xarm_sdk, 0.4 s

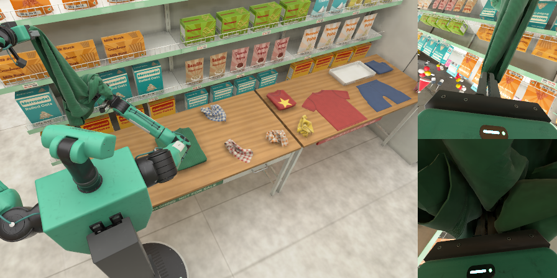R 712 -114 1472, 56 54 62, -76 63 14, 3. L 619 0 1803, 72 -56 -42, 46 83 -31, 5. Base. Camera -511 -100 2359, 54 -33 -77, -48 -87 4
right.set_servo_cartesian([711.9, -114.1, 1471.8, 12.5, 50.4, 59.9])
right.set_gripper_position(24)
left.set_servo_cartesian([619.3, 0.3, 1802.5, -143.3, 58.6, -176.7])
left.set_gripper_position(37)
base.move(0.0, 0.0, 0.0)

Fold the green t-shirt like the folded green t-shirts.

right.set_servo_cartesian([725.3, -110.9, 1504.3, 35.4, 55.4, 86.0])
right.set_gripper_position(45)
left.set_servo_cartesian([628.7, 23.0, 1762.7, -139.1, 54.3, -172.2])
left.set_gripper_position(27)
